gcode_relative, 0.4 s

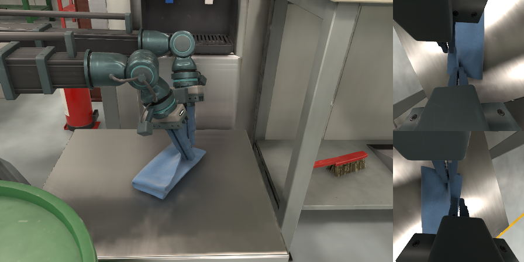R 497 -557 474, 32 -23 -92, 22 -92 31, 4. L 545 -516 475, -23 -34 -91, -34 91 -25, 3. Camera 56 -971 909, 64 57 -52, 68 -74 3

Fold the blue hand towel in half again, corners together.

T1 G91 G1 X8.3 Y-0.4 Z-5.7 A5.3 B1.4 C-0.9 S7.0
T2 G91 G1 X0.0 Y0.0 Z0.0 A0.0 B0.0 C0.0 S4.8
